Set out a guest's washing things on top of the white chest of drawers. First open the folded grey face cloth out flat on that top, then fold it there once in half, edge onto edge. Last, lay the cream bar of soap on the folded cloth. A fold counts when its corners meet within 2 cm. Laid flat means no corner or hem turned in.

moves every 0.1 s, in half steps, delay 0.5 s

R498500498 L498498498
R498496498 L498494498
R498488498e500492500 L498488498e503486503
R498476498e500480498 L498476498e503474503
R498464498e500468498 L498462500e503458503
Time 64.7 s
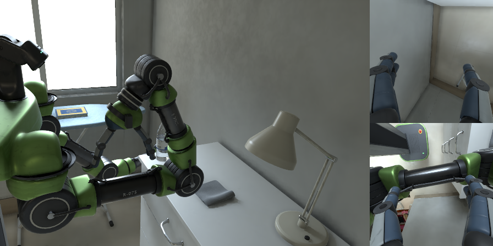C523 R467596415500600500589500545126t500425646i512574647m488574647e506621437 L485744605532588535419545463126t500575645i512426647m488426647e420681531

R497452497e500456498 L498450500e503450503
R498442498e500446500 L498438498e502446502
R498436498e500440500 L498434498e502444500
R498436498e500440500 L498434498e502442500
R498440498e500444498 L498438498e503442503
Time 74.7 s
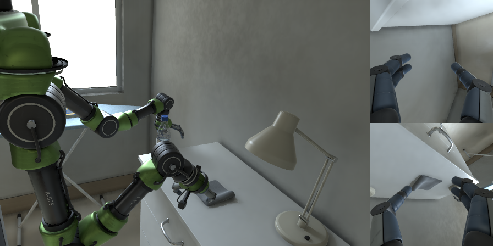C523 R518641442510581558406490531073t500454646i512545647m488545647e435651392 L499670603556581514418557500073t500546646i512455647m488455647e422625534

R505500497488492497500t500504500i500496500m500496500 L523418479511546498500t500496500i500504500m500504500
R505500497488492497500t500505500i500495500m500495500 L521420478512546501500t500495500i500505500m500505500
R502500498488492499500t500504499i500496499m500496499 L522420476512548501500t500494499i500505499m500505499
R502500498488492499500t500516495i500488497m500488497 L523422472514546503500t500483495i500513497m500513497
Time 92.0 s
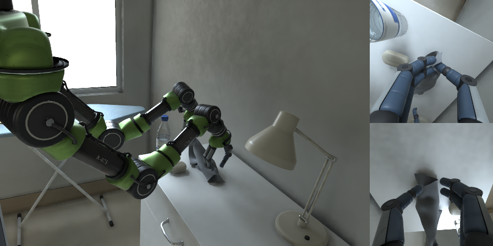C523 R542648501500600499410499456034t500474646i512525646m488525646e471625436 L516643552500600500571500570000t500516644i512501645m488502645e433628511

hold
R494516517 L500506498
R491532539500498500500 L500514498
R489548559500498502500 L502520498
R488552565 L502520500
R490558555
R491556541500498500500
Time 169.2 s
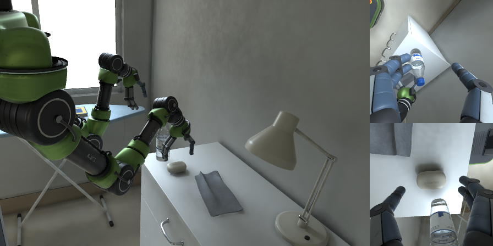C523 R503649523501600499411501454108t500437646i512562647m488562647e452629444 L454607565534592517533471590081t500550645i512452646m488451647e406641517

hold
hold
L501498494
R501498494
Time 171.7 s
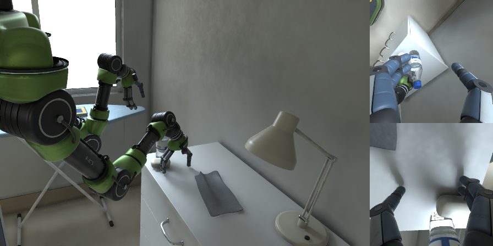C523 R502666523501600500411501454107t500437646i512562647m488562647e450633440 L453608565534592517532472590081t500550645i512452646m488451647e406641517

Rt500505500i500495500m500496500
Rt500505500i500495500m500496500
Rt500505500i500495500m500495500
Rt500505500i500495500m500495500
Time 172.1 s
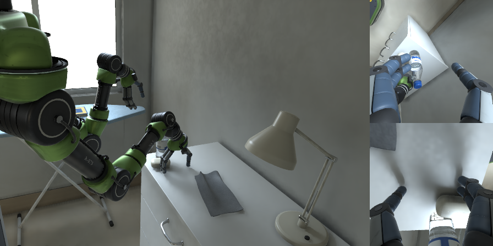C523 R502666523501600500411501454100t500441646i512558647m488559647e450633440 L453608565534592517532472590081t500550645i512452646m488451647e406641517

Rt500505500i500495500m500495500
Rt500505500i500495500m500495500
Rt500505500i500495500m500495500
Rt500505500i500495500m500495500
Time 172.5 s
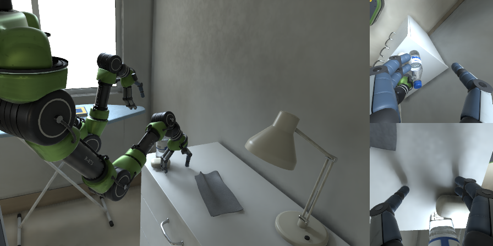C523 R502666523501600500411501454089t500447646i512552647m488554647e450633440 L453608565534592517532472590081t500550645i512452646m488451647e406641517

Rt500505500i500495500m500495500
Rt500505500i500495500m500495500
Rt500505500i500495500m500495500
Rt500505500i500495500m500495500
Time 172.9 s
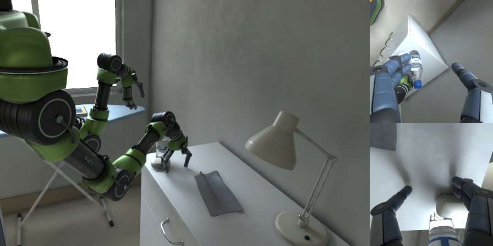C523 R502666523501600500411501454077t500453645i512547646m488548647e450633440 L453608565534592517532472590081t500550645i512452646m488451647e406641517

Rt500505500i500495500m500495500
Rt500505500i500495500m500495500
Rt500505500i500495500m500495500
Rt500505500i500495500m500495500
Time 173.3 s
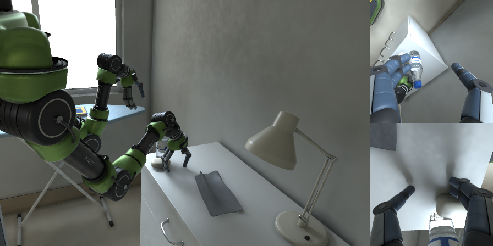C523 R502666523501600500411501454065t500459646i512541646m488543647e450633440 L453608565534592517532472590081t500550645i512452646m488451647e406641517

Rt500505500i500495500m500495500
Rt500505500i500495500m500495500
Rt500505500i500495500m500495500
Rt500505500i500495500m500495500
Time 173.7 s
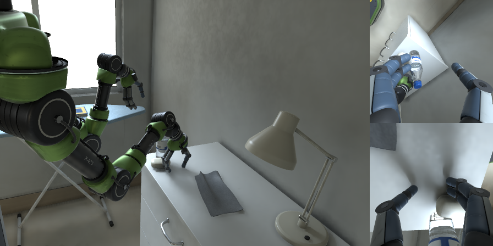C523 R502666523501600500411501454054t500465646i512535647m488537647e450633440 L453608565534592517532472590081t500550645i512452646m488451647e406641517

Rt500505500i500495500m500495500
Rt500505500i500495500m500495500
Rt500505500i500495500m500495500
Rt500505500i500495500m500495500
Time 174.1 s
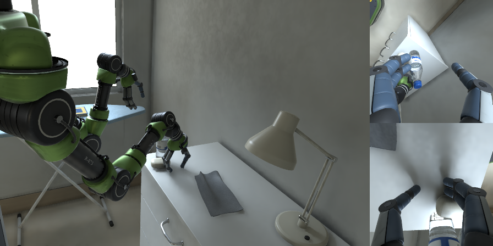C523 R502666523501600500411501454042t500471646i512530647m488531647e450633440 L453608565534592517532472590081t500550645i512452646m488451647e406641517

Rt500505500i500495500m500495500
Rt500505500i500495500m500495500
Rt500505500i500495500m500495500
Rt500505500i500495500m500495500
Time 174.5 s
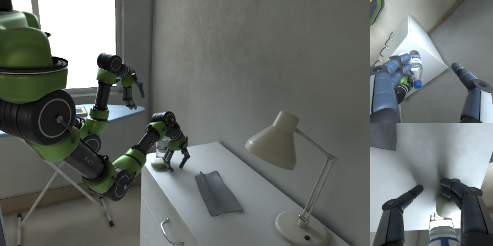C523 R502666523501600500411501454030t500477646i512524647m488526647e450633440 L453608565534592517532472590081t500550645i512452646m488451647e406641517

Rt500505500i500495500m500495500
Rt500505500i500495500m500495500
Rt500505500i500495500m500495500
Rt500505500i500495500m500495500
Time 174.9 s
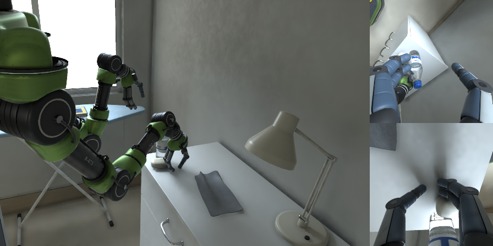C523 R502666523501600500411501454019t500483646i512518647m488520647e450633440 L453608565534592517532472590081t500550645i512452646m488451647e406641517

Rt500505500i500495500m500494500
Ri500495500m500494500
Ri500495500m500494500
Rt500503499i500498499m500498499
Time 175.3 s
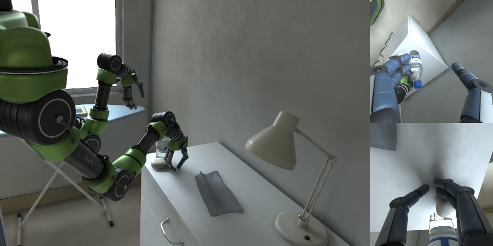C523 R502666523501600500411501454007t500489646i512512647m488514647e450633440 L453608565534592517532472590081t500550645i512452646m488451647e406641517

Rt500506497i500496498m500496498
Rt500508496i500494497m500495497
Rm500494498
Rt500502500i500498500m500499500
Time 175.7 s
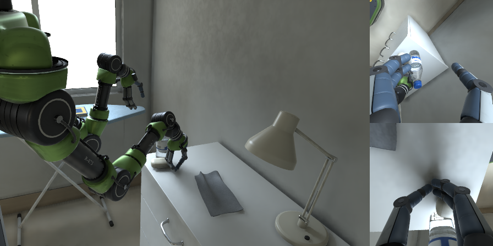C523 R502666523501600500411501454000t500494646i512507647m488508647e450633440 L453608565534592517532472590081t500550645i512452646m488451647e406641517

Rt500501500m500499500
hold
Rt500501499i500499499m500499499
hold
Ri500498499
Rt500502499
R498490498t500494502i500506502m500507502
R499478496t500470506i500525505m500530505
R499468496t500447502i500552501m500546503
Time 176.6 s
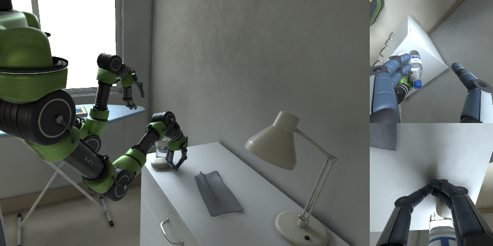C523 R502666523501600500411501454000t500496645i512505646m488505646e450633440 L453608565534592517532472590081t500550645i512452646m488451647e406641517

R501464496t500454500i500546500m500547499
R501462496t500466495i500533496m500533496
R499462496i500518496m500518496
R495462495
R491466496502502500500
R486472497506504501500
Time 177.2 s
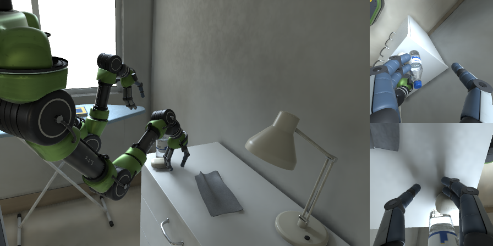C523 R502662523501600500411501454077t500451649i512546650m488546650e450632440 L453608565534592517532472590081t500550645i512452646m488451647e406641517

R482478496511508505500
R480486496515510507500
R478490497519510508500
R476492497519510506500
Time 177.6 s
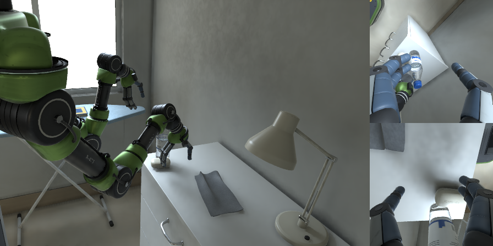C523 R502656523501600501411501454111t500435645i512563647m488563647e451631441 L453608565534592517532472590081t500550645i512452646m488451647e406641517

R476494499517510506500
R474496498517508506500
R476496499517508508500
R476496499517508508500
